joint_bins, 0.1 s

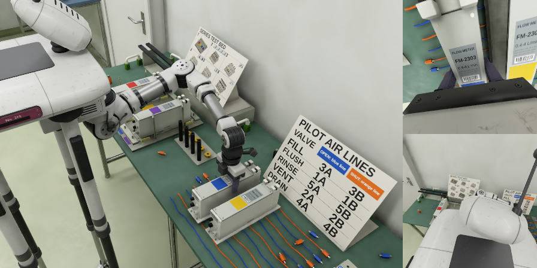R joints -6 104 97 108 78 80 -99, 566 -351 102, -1 1 -100, -1 -100 -1, 58. Torso joints 671. Base. Camera -15 -1045 1082, 42 64 -64, 84 -55 1

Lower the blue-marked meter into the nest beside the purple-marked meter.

122 134 120 130 120 133 131 111 128 128 128 128
